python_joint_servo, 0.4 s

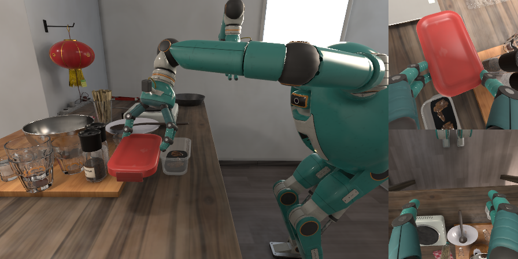R joints 123 42 -51 98 105 -115 -2, 438 -23 260, 0 0 -100, 0 100 0, 126, tips 0 -75 146, 12 74 147, -12 74 147. L joints 113 60 -74 62 -115 92 6, 705 381 138, 24 43 -87, 93 -36 8, 90, tips 0 58 146, 12 -54 147, -12 -46 147. Torso joints 369. Camera 593 880 345, -1 -94 -34, -100 1 1
right.servo_j([2.152, 0.737, -0.893, 1.703, 1.832, -1.999, -0.031])
right.gripper.move(0.126)
right.move_thumb(0.000, -0.075, 0.146)
right.move_index(0.012, 0.074, 0.147)
right.move_middle(-0.012, 0.074, 0.147)
left.servo_j([1.969, 1.046, -1.297, 1.086, -2.006, 1.606, 0.111])
left.gripper.move(0.090)
left.move_thumb(0.000, 0.058, 0.146)
left.move_index(0.012, -0.054, 0.147)
left.move_middle(-0.012, -0.046, 0.147)
torso.move(0.369)

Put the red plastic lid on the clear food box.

left.servo_j([1.955, 1.058, -1.248, 1.480, -1.985, 1.710, 0.470])
left.gripper.move(0.075)
left.move_thumb(0.000, 0.025, 0.144)
left.move_index(0.012, -0.030, 0.146)
left.move_middle(-0.012, -0.019, 0.143)
